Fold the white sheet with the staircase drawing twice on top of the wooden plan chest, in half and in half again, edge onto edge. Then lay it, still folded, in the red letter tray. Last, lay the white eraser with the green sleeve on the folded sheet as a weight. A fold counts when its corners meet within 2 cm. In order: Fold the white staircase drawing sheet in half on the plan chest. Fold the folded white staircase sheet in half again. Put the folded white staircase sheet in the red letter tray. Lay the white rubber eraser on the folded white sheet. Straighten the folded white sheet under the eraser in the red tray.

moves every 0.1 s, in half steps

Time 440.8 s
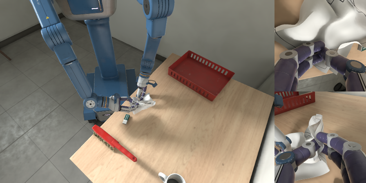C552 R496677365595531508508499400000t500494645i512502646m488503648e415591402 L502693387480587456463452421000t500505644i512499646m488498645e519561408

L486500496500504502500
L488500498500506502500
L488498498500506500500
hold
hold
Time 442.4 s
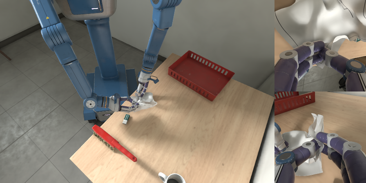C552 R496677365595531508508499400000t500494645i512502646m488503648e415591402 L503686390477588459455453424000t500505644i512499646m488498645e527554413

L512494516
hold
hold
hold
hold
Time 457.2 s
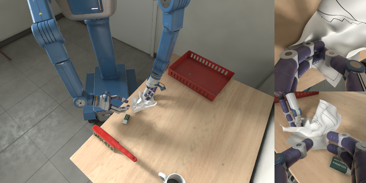C552 R483680369593536508513488402022t500480645i512519647m488519647e411584398 L513693389468590471434456439000t500504644i512499646m488498645e535559416

R529528536482490504500
R537528531486492504500
R540522525490494502500
R536520521492494502500
R526516516494496502500
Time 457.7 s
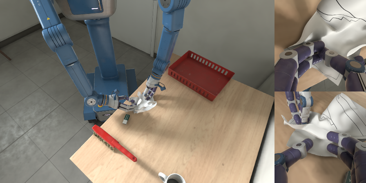C552 R493688375591540511521477405022t500480645i512519647m488519647e415593403 L513693389468590470434456439000t500504644i512499646m488498645e535559416

R514512512
R504506510
hold
hold
hold
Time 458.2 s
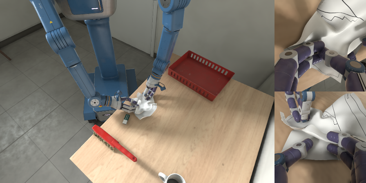C552 R495692375591541510522476406022t500480645i512519647m488519647e416597405 L513693389468590470434456439000t500504644i512499646m488498645e535559416

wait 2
R498492510
R498494510
R498496510
R498496510
R498496510
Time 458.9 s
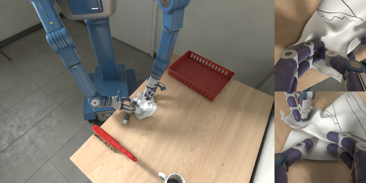C552 R495692375591541510522476405022t500480645i512519647m488519647e415599406 L513693389468590471434456439000t500504644i512499646m488498645e535559416

hold
R496494510
R496494510
R496494510
R496496510m500500499
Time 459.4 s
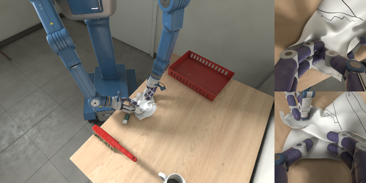C552 R495693375591541510522476405022t500480645i512519647m488519647e415600406 L513693389468590470434456439000t500504644i512499646m488498645e535559416

R498490510
Ri500500499
hold
Rt500500501
Ri500500501
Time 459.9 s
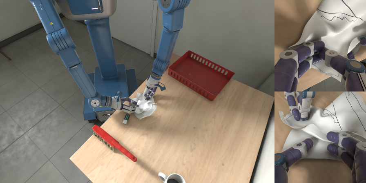C552 R495693375591541510522476405022t500480645i512519646m488519646e415599406 L513693389468590471434456439000t500504644i512499646m488498645e535559416

hold
hold
Rt500499500m500500501
hold
hold
Ri500500499
hold
hold
Rm500499500
Rt500499500
Ri500500501
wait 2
Rt500499500
hold
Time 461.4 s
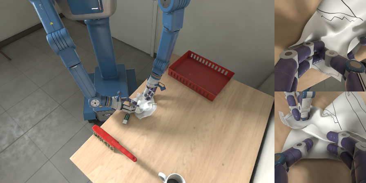C552 R495693375591541510522476405022t500480646i512519647m488519647e415599406 L513693389468590470434456439000t500504644i512499646m488498645e535559416

Rm500500499
hold
Ri500501499
Rt500499500
hold
hold
Ri500500501
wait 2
R496492510498498498500
R496494510498496498500m500500501
R494494510498496500500
R494494510498498500500
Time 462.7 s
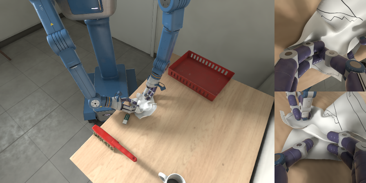C552 R495693375591540512523475406022t500480645i512519647m488519647e415601406 L513693389468590470434456439000t500504644i512499646m488498645e535559416

R496494510t500498501
hold
hold
hold
Rt500497501 L498482508498496500500
Rm500500499 L498466508498492502500
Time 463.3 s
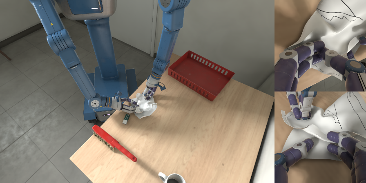C552 R495693375591540512524474406021t500481645i512519647m488519647e414601406 L513692389468590470435456439000t500504644i512499646m488498645e535558417

L498456510498488502500
L494460510498486502500
L484480508498484502500
L478504506500484500500
Rm500499500 L474522504500488500500
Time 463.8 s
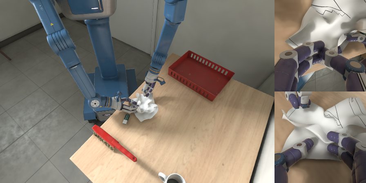C552 R495693375591540512524474406022t500481645i512519647m488519646e414601406 L511685390470589465443454432000t500504644i512499646m488498645e536552418

L476530502500492500500t500498499i500500499m500501500
Rt500496502 L480532504t500499500i500499500m500499501
L484528504t500501500i500499500
L492514504t500498499i500503499m500502499
Rm500500501 Lt500493496i500507497m500505497
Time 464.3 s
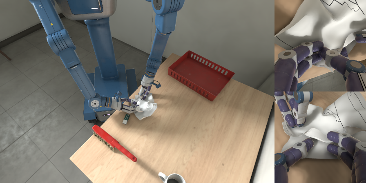C552 R495693375591540512524474406022t500480646i512519647m488519646e414601406 L506693390473589464446455429000t500505645i512497646m488497646e528559412

Rt500496501 L500500504t500491496i500509497m500507497
Lt500491496i500508497
hold
hold
Rm500500499
Lm500506497
Ri500499499m500501499
hold
hold
Rm500500501
hold
Ri500501500
hold
Ri500501501
hold
Rt500495500
Ri500499500
hold
Rt500496501m500500499
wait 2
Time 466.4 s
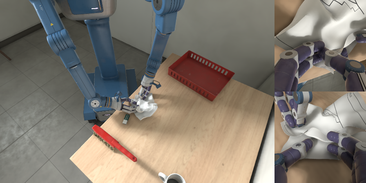C552 R495693375591540512524474406022t500480645i512519647m488519646e414601406 L506693390473589464446455429000t500504644i512499646m488498646e528559412

Rt500500501i500497499m500498500
Rt500505499i500494498m500495499
Rt500509497i500491497m500492498
Ri500493498
Rt500503499i500497500m500495499 L498500504
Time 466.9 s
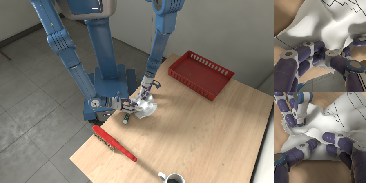C552 R495693375591540512524474407009t500488642i512511644m488516646e414601406 L506693390473589464446455429000t500504644i512499646m488498646e528559412

Rt500498501i500501501 L498502504
Rt500496502i500502501m500497500
Ri500502501
Rt500497501i500502501m500498500 L500500504
Rt500498501
Rt500498501
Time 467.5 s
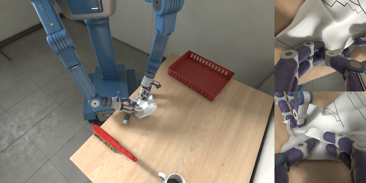C552 R495693375591540512524473407015t500483645i512514646m488517646e414601406 L506693390473589464446455429000t500504644i512499646m488498645e528560412

Ri500502501
hold
Rm500499500
hold
hold
L496500502
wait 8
L500500504
L498502504
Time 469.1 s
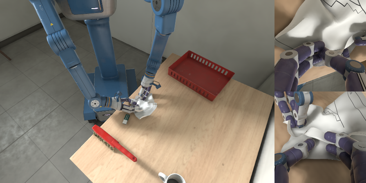C552 R495693375591540512524473407016t500483645i512515647m488517646e414601406 L506694389473589464446455429000t500504644i512499646m488498645e528560412

L494502502
L492500502
L490502502
L488502502
L488500502
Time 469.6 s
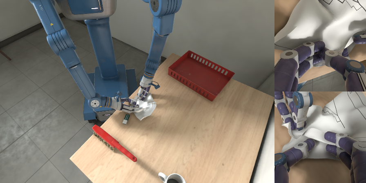C552 R495693375591540512524473407016t500483645i512515647m488517646e414601406 L504694389473589464446455429000t500504644i512500646m488499645e526560411

L488500502
L488500502
L488502502
L488502500
L488500500
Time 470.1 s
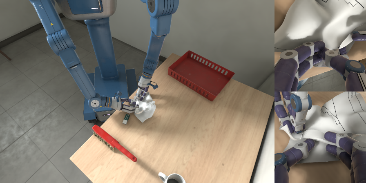C552 R495693375591540512524473407016t500483645i512515647m488517646e414601406 L502694389473589464446455429000t500504644i512500646m488499645e523560410

L488500500
L488502500
L488502500
L488502500
hold
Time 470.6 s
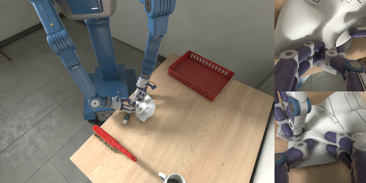C552 R495693375591540512524473407016t500483645i512515647m488517646e414601406 L500694388473589464446455429000t500504644i512500646m488499645e520560409

hold
hold
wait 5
R498494512496498500500
R498494512492496498500
R498494512490496498500
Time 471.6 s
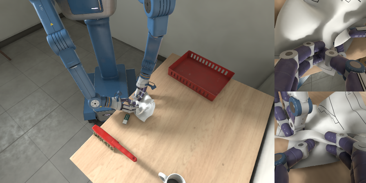C552 R495693375591541512525471408015t500483645i512515647m488517646e414601406 L499694388473589464446455429000t500504644i512500646m488499645e520560408

R498492512490496498500t500498501
hold
R498494510m500499500
hold
hold
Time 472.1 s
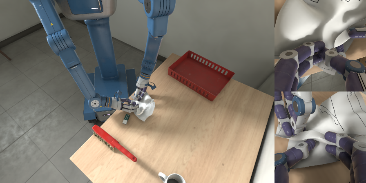C552 R495693375591540512527467410014t500484644i512515647m488516646e414601406 L499694388473589464446455429000t500504644i512500646m488499645e520560408

Ri500499500
hold
L498500504498504506500
Rt500498501 L498498504498508514500
Rm500499500 L502500504496514518500
L504500504492522520500
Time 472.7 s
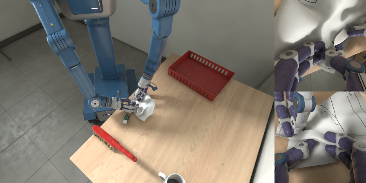C552 R495693375591540512527467410014t500484644i512515647m488515646e414601406 L499694388464586464446449433000t500504644i512500646m488499645e525562410

L504500504486524520500
L504500504482524522500
L504500506480520522500
L502500506476516522500
L500500506474508522500
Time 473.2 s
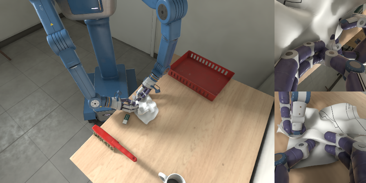C552 R495693375591540512527467410013t500484644i512515647m488515646e414601406 L500693388440569460447428456000t500504644i512500646m488499645e534570416

L500500506472504522500
L502500506472500520500
L502500504476498520500
L500500504484498514500
Rt500498501 L500502504492498508500t500491496
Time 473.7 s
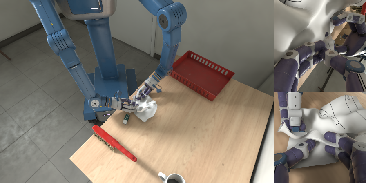C552 R495693375591540512527467410013t500484644i512515647m488515646e414601406 L500692389431551449458414470000t500504644i512500646m488499645e536580419

L500502502
hold
hold
hold
hold
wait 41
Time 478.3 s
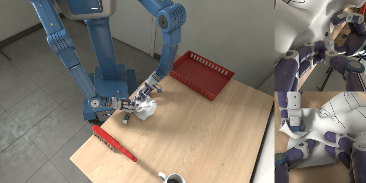C552 R495693375591540512527467410013t500484644i512515647m488515646e414601406 L500692389431550448459413471000t500504645i512500646m488499645e536581419

hold
hold
hold
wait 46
L500498502494502508500
L502494504490506516500
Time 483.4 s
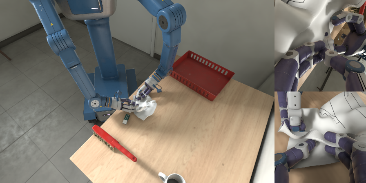C552 R495693375591540512527467410013t500484644i512515647m488515646e414601406 L500692389429548448461412472000t500504645i512500646m488499645e536582420

L504490504492506512500
L506486504
L514484504
L522488506
L526496506
